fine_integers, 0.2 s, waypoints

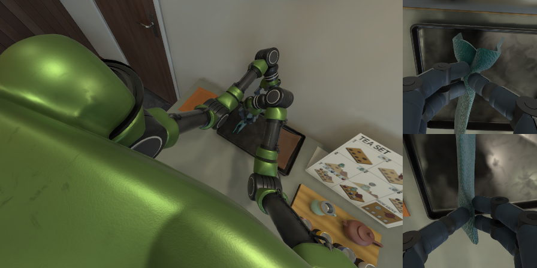R 523 82 171, 0 0 -100, -1 -100 0, 1, tips 0 -8 143, 12 11 145, -12 10 145. L 695 78 170, 0 0 -100, -2 -100 0, 0, tips 0 6 143, 12 -9 145, -12 -9 146. Base. Head 37 65. Camera 81 38 808, 33 25 -91, 61 -80 0
52299,8219,17056,31405,-226,18,143,0,-837,14286,1152,1064,14540,-1152,969,14500,69478,7774,17037,-31390,292,4,0,0,635,14293,1151,-921,14543,-1152,-940,14580,0,0,0,6512,11400

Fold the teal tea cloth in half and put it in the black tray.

52420,8060,17056,31413,-230,-6,0,0,246,13770,1151,-5,14121,-1152,127,14172,69599,7614,16837,-31386,288,13,0,0,-390,13746,1151,24,14177,-1151,121,14145,12,-4,0,6511,11399
